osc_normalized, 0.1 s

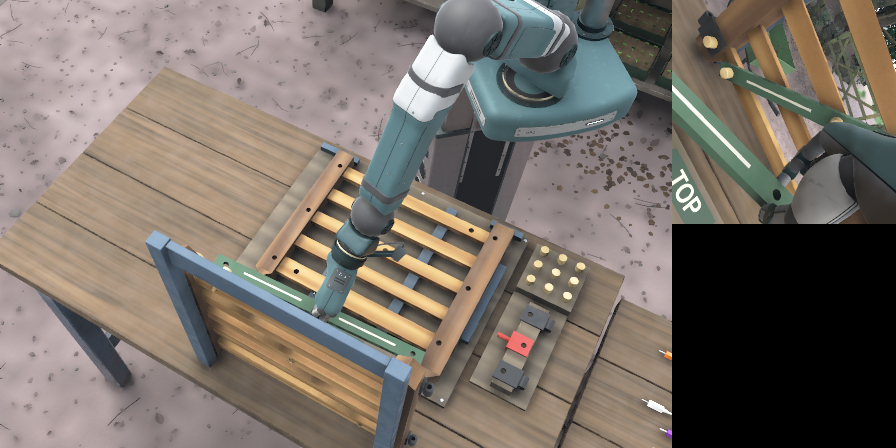R 370 -492 144, -19 -29 -94, 84 -54 0, 12, tips 15 28 124, 15 65 125, 6 45 62. Base. Camera 954 -580 1397, -52 11 -85, 21 98 0

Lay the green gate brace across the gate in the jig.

[0.000, 0.000, 0.000, 0.000, 0.000, 0.000, 1.00, 0.000, 0.000, 0.000, 0.000, 0.000, 0.000, 0.000, 0.000, 0.000, -0.088, -0.001, 0.037]
